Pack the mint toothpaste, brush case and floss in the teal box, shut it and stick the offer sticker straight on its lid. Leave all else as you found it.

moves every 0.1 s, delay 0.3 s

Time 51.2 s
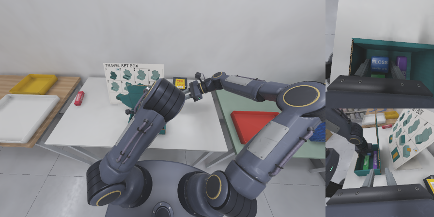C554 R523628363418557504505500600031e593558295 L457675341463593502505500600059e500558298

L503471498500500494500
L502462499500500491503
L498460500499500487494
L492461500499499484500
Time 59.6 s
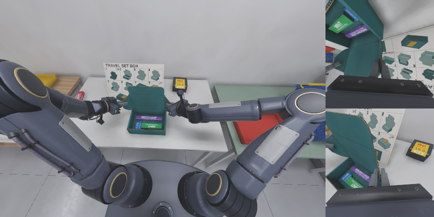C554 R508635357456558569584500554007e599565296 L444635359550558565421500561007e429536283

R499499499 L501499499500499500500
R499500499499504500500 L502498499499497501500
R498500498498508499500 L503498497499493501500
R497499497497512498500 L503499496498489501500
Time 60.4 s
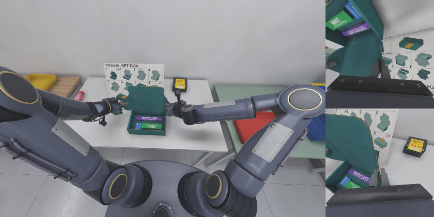C554 R507635357467560572591500542007e595564299 L445635359541560569414500550007e429535278

R496500497496517499500 L506500496495484501500e514495494
R495500497496517499500 L507501496495483501500
R496500497496517500500 L507500496495483501500
R496499497496517500500 L505500497496484501500
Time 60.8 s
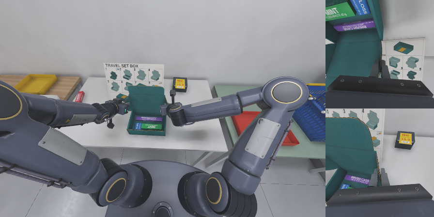C554 R505635356486564575598501518007e584562304 L446635358522564573404501528007e429533271

R496499497496515500500 L504499498497486501500
R496499497497512500500 L504498499498488501500
R497499497498509500521 L503498500499491500521
R498499498 L501498499499495500500
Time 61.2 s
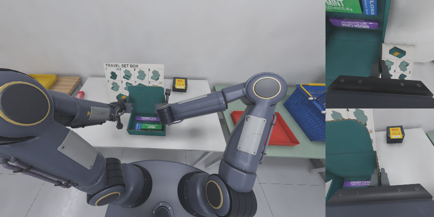C554 R504636355504569572600501494007e573562309 L449636357504570572400501505007e443531271

hold
hold
hold
hold
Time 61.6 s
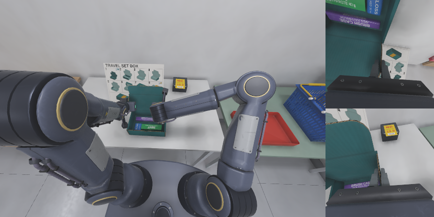C554 R503636354511571570599500484012e567562311 L450635356496571570400500494009e458530270

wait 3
L501499499
R501500500
hold
hold
R500499499
hold
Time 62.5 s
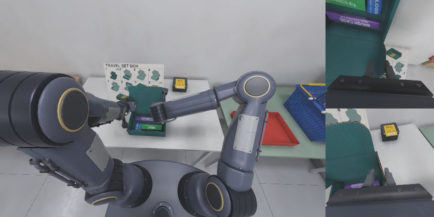C554 R503636354511571570599500484028e567562311 L450635357496571570400500494028e458530270

hold
R499499499 L501499499
R497499498500499500500 L503499499500501500500
R496499498500497500500 L505499498500503500500e501500500
R495499498500496500500 L506499498501504500500
R494499498500496500500 L507499498501504500500
R493499498500496500500 L506499498500504500500
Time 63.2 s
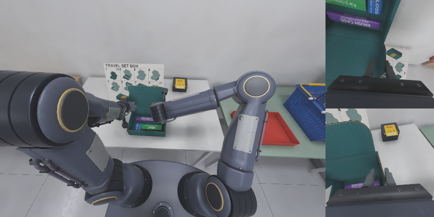C554 R502636354510571570599500485028e567562311 L450635357497571570400500496028e458530270

R493499498500496500500 L506499498500504500500
R493499499500496500500 L506499498500504500500e496500499
R494499499500496500500 L506500498500504500500
R494499499500496500500 L505500498500504500500e498500500
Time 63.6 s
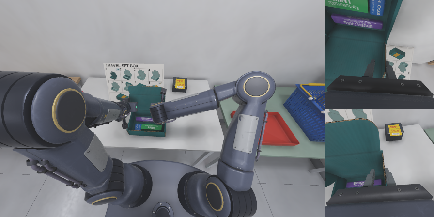C554 R500636354506571570600500491028e567562311 L453635356501571570400500502028e457530270

R495499498 L505499498500503500500
R496499498501498501500 L504499498500502500500
R497499499
R498499499500499500500
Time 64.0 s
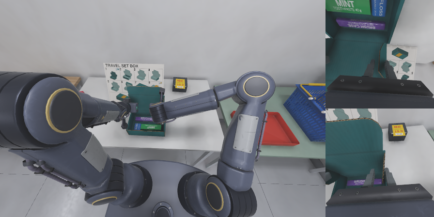C554 R498635354503571570600500496029e567562312 L454635356505571570400500506029e456530269

hold
hold
R499499499500499501540 L502499499500501500540
R499499499500499501540 L502499499500501500540
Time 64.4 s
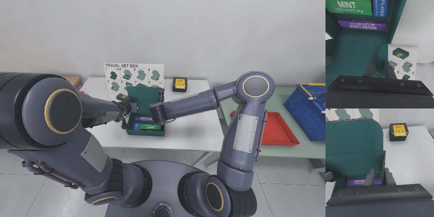C554 R497636354503571570600500497029e567562312 L455635356505571570400500507029e456530269

R499499499500499500540 L501499499500501500540
R499499499501500500540 L501499499500500499540
R499499499501500500540 L501499499500500499540
R500499499500500500540 L500500499500500500540
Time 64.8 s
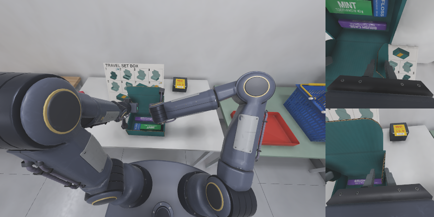C554 R497635354502571570600500497029e567562312 L455635356505571570400500508029e456530269

R500500499500500500530 L500500499500500500531
hold
hold
hold
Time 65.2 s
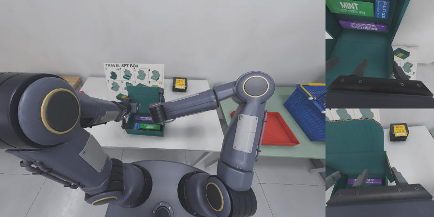C554 R497635354502571571600500497068e567562312 L455635356506571570400500508078e455530269

hold
hold
R502491491500497500495e507497496 L498490491501504500495e485497484
R503485485500496500500 L496483485501506500500
R502487487501497500500 L497487486501505500500e477498477
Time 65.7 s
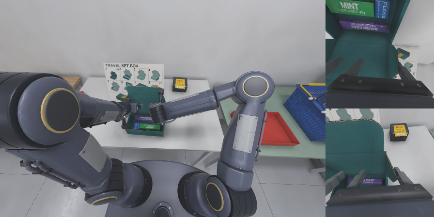C554 R497636354502571571600500497085e567562312 L455635356506571570400501508095e455530269

R500495495501499500505 L499496494500502500505e500500494
hold
Le517500502
Le524500502
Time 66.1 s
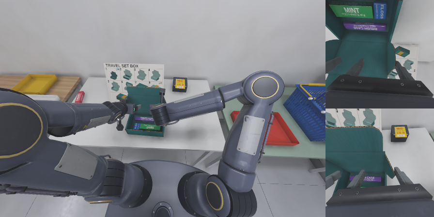C554 R497631350499570571600500501083e570560310 L454631352511571570401501514090e447529262

L501499499e526501502
Le529503503
R500499498500499500489 L500499499501500500489e534504504
R502492491500495500500 L497491492501505500500e505500490
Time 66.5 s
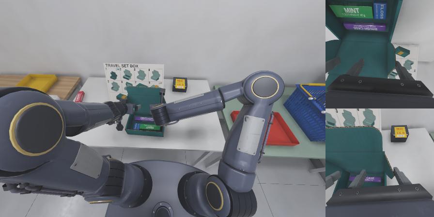C554 R497632350499570571600500501080e569560309 L454631352511571570401501514090e453529262

R505484481501490500487 L493482484502512500485
R507483478502486501500 L489483482502516499500e463496477
R509491484502484501496 L486492488502517499483
R513497492502483501500 L483498495502517500500
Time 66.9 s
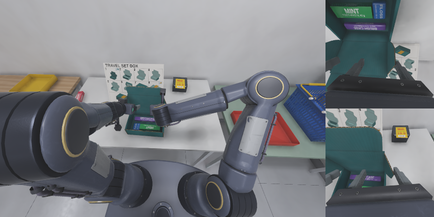C554 R498630348496570571600500506075e571559307 L453629350514570570402500519090e462530260

R513499494502483501500 L481499496502517500495
R513498493502483501500 L480498495502517499500
R513498492502483501496e534502471 L479498496502518499495
R512498494503483501500 L481499498502518499500
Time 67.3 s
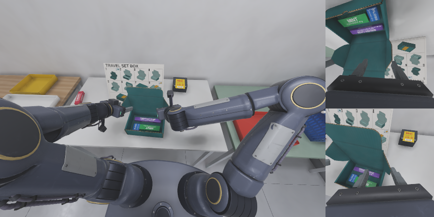C554 R502626342478568570596501529064e584555298 L447626346532568566410501543065e448529256

R512499496502483501500 L483499499502517499500
R513500498502483501500 L485500500501517498500
R514501501501483501500 L486502502501517498500
R513503504501484502500 L486503506501516499500e448525503
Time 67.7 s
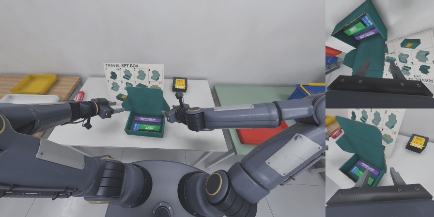C554 R507626340460565565585500552060e598555286 L439625345550565557424500565060e432531260

R512503508502485502503e516511492 L488504508501514499503
R513504510502486502496 L490505509501514499497
R513505512502485501500 L490506512501515498500
R513507513501483501495 L491506515501516498496
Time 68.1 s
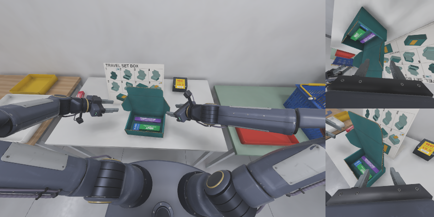C554 R513627341445563554571501571060e606555274 L433626347563563545442501581060e410540260

R511508515501482502500 L493507517501517498506
R508508514502482502500 L496508515501517499500e471539525
R504508512502482501500 L499507513501517499500e474540525
R501508510501483501500 L501506511501517498500e479538525
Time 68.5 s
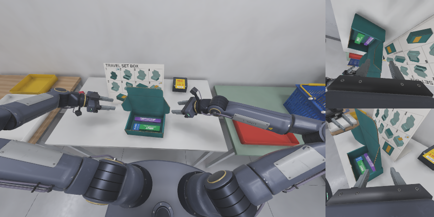C554 R518629347432561541553501585055e621578278 L428629352574560530462501592056e393553267

R499507509501485501500 L504506509501515499500e485534525
R499506507501487501500 L504506507500513499500e489531521
R499503505501490501500 L504503505500509499500
R499502504500493501500 L503502503500506500500e496516512
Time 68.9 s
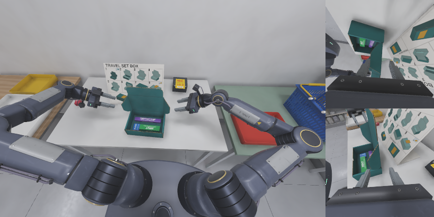C554 R520633352422558524530501595055e625604286 L428633358580558511486501599056e383569277

R499501501500497500500 L502500501501503500500
hold
hold
hold
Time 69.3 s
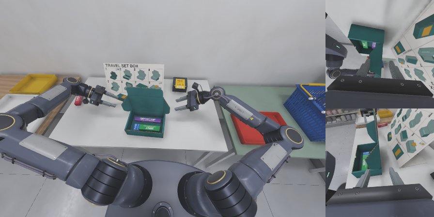C554 R519634354419557514517501598055e622613292 L429634360581558501498501600056e379579284

R498500500501499504496 L504500500500502499496
R495501500501499507492 L506501500500503497492
R494501499501499509500 L508502501500503497500
R493501498501498509488 L507501500500503497490
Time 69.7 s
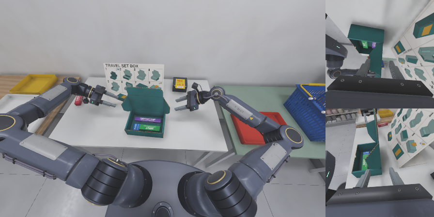C554 R519634354419557514517500599055e622613292 L429634360582558501499500600056e379579284

R494501498501498509500 L508501499500503497500
R494501499502499509496 L508501499500503496496
R494501499502499509500 L508501500500503496500
R494502499501498509497 L508502501500503497496
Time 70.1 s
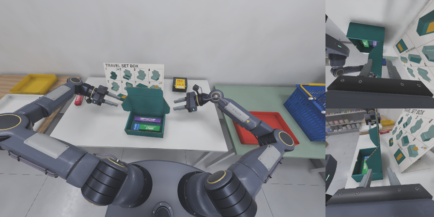C554 R516635354412546512515501599043e622622292 L432635361584554497504500600044e379583287

R495502499501498509500 L508502500500503497500
R495502499501498509500 L507502499500502497500
R494501499 L508500498500501498500
R493500500 L509500498
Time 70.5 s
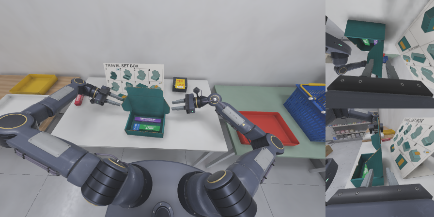C554 R513636354407534511512501599036e620632291 L436636361587549493508500600036e379586290

R490500500 L510499498
R488500500 L512499498
R487500500 L514499497
R486499500 L514499497
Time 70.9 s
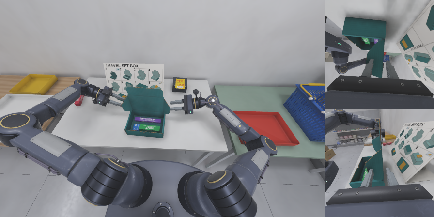C554 R511637354405528510511501599036e618639292 L439637361588547491509500600036e379588291

R486499501 L514499497
R486499501 L514499497
R486499500 L514499497
R487499500 L514499498
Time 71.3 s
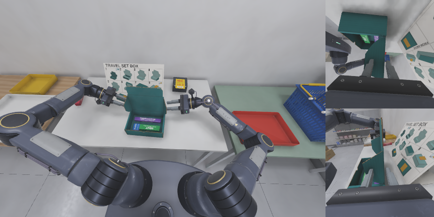C554 R505637355405528510511501599036e616638295 L444637360588547491510500600036e379587292

R486498499 L515499498
R486498499 L515498498
R485499499 L515498498
R486500500 L515499498
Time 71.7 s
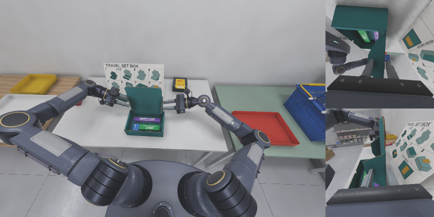C554 R499637356405528510511501599036e613637299 L450637360588547491510500600036e380586292

R488500500 L513500498
R490500500 L511500498
R490499500 L510499497500501500500
R489500499 L511500497
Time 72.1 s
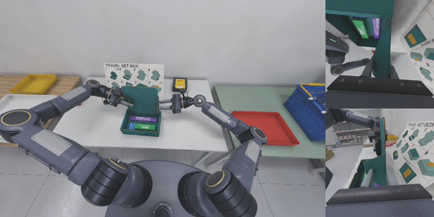C554 R493637356405528510511501599036e610636302 L456636359588547492509500600036e380586293

L511501497
L511501496
hold
hold
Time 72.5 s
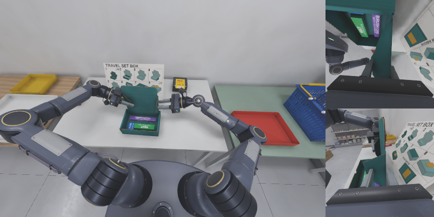C554 R493637357405528512512501599036e610635303 L456636360588546493508501600036e380586293

R495500497
R499500497 L510501496
R503499496 L508502497
R506499496 L506502497
R508499497 L503502497
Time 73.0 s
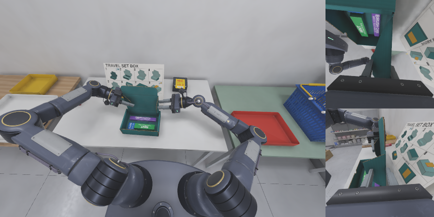C554 R493637357405528512513501599036e610635303 L457636360589545493508500600036e380587293

R509499498 L501501498500501502496
R507499498 L500501499
L500500501
L500500502
